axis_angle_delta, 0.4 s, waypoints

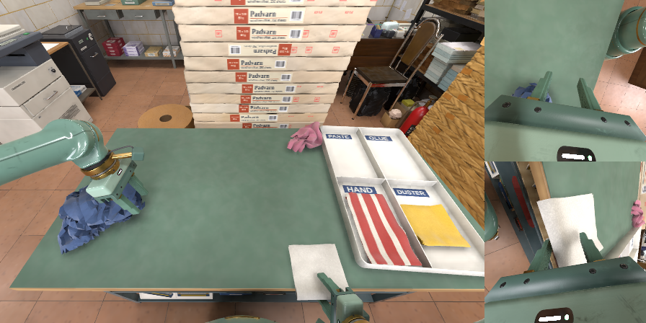R 222 -217 827, 70 14 -70, 71 0 71, 55. L 395 277 994, -8 -26 -96, -100 0 8, 50. Base. Head 0 48. Camera 120 0 1454, 67 0 -74, 0 -100 0

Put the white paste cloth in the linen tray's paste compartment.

right position: 0.0 -0.1 0.6; rotation: -0.33 0.86 0.39 0.2; gripper: 3.9
left position: 0.0 0.0 0.0
base: 0.0 0.0 0.0
head: -0.1 0.0
